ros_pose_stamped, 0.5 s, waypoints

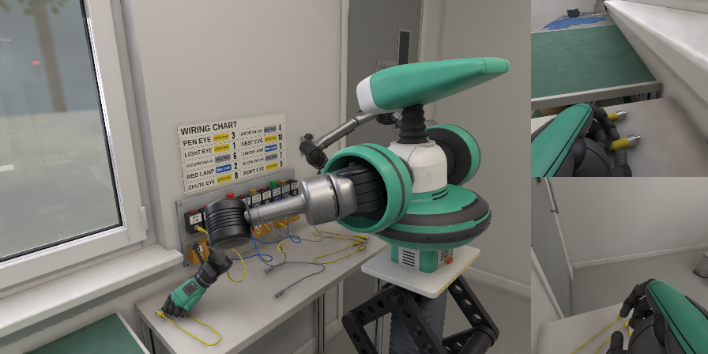R 448 -198 282, 44 -30 -85, -57 -82 0, 10, tips 17 29 106, 17 65 108, 6 43 74, -10 40 66, -21 39 59. L 523 469 -3, 52 9 -85, 17 -98 0, 2, tips 18 -36 107, 18 -63 108, 7 -43 74, -10 -40 66, -21 -40 59. Base. Camera -371 810 666, 74 -61 -27, -65 -76 -5
right_pose: {position: {x: 0.4476, y: -0.1976, z: 0.2818}, orientation: {x: 0.918, y: -0.285, z: 0.265, w: 0.081}}
right_gripper: {position: 0.0104}
right_thumb: {thumb_x: 0.0172, thumb_y: 0.0290, thumb_z: 0.1062}
right_index: {index_x: 0.0174, index_y: 0.0653, index_z: 0.1078}
right_middle: {middle_x: 0.0063, middle_y: 0.0435, middle_z: 0.0742}
right_ring: {ring_x: -0.0100, ring_y: 0.0400, ring_z: 0.0661}
right_little: {little_x: -0.0209, little_y: 0.0395, little_z: 0.0591}
left_pose: {position: {x: 0.5231, y: 0.4687, z: -0.0029}, orientation: {x: -0.958, y: -0.083, z: -0.274, w: 0.026}}
left_gripper: {position: 0.0022}
left_thumb: {thumb_x: 0.0178, thumb_y: -0.0361, thumb_z: 0.1065}
left_index: {index_x: 0.0176, index_y: -0.0634, index_z: 0.1080}
left_middle: {middle_x: 0.0067, middle_y: -0.0432, middle_z: 0.0741}
left_ring: {ring_x: -0.0101, ring_y: -0.0403, ring_z: 0.0657}
left_little: {little_x: -0.0215, little_y: -0.0396, little_z: 0.0590}
base: {forward: 0.0000, left: 0.0000, turn_left: 0.000}

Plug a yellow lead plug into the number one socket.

right_pose: {position: {x: 0.4476, y: -0.1974, z: 0.2818}, orientation: {x: 0.918, y: -0.285, z: 0.265, w: 0.081}}
right_gripper: {position: 0.0107}
right_thumb: {thumb_x: 0.0172, thumb_y: 0.0286, thumb_z: 0.1065}
right_index: {index_x: 0.0171, index_y: 0.0657, index_z: 0.1077}
right_middle: {middle_x: 0.0062, middle_y: 0.0436, middle_z: 0.0737}
right_ring: {ring_x: -0.0101, ring_y: 0.0400, ring_z: 0.0657}
right_little: {little_x: -0.0214, little_y: 0.0395, little_z: 0.0587}
left_pose: {position: {x: 0.5233, y: 0.4700, z: -0.0033}, orientation: {x: -0.958, y: -0.083, z: -0.274, w: 0.026}}
left_gripper: {position: 0.0000}
left_thumb: {thumb_x: 0.0177, thumb_y: -0.0385, thumb_z: 0.1040}
left_index: {index_x: 0.0182, index_y: -0.0578, index_z: 0.1055}
left_middle: {middle_x: 0.0066, middle_y: -0.0432, middle_z: 0.0711}
left_ring: {ring_x: -0.0101, ring_y: -0.0403, ring_z: 0.0627}
left_little: {little_x: -0.0205, little_y: -0.0396, little_z: 0.0557}
